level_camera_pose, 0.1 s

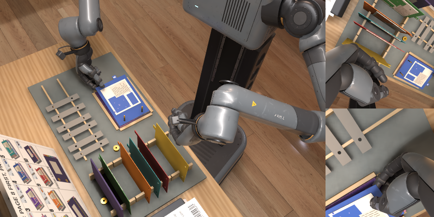R -157 1041 788, 68 54 -50, -42 84 34, 14, tips 16 31 124, 25 62 125, 6 62 124, -13 40 66. L 86 834 537, -30 36 88, 5 -92 39, 5, tips 17 -36 124, 24 -58 124, 6 -58 124, -14 -58 121. Camera 1091, 5 83 56, 100 -6 0
R461760447568554450458584534014t500500500i500500500m500500500r500500500 L521708384470536588505408539005t500500500i500500500m500500500r500500500

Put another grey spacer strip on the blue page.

R460760449568554450458584534014i500499500m500499500 Lt501499500i500501500
